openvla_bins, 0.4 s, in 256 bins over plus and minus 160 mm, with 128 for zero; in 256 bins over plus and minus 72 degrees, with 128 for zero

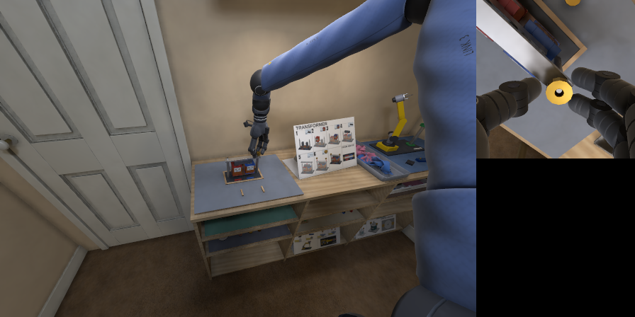R 102 -33 836, 1 81 59, 60 -47 64, 29, tips 0 -26 177, 15 25 178, -15 25 178. Camera 629, 0 -81 -59

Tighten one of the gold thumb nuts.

128 127 128 128 146 141 29 128 129 128 128 128 128 128 128 128
